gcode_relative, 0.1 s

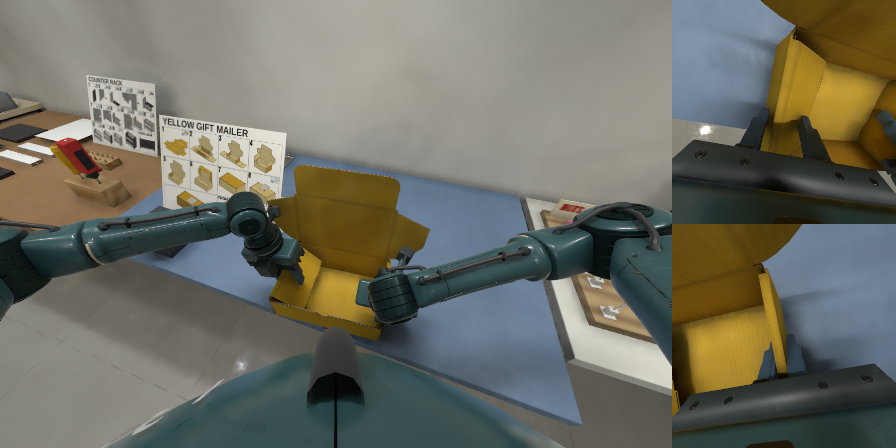R 378 -108 35, 46 -12 -88, -25 -97 0, 9. L 416 106 63, 3 -21 -98, -26 -95 20, 42. Base. Head 0 45. Camera 110 0 541, 71 0 -71, 0 -100 0

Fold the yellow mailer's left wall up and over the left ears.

T1 G91 G1 X0.0 Y0.0 Z0.0 A0.0 B0.0 C0.0 S0.1
T2 G91 G1 X2.0 Y0.2 Z-6.1 A2.5 B-1.9 C0.4 S35.3
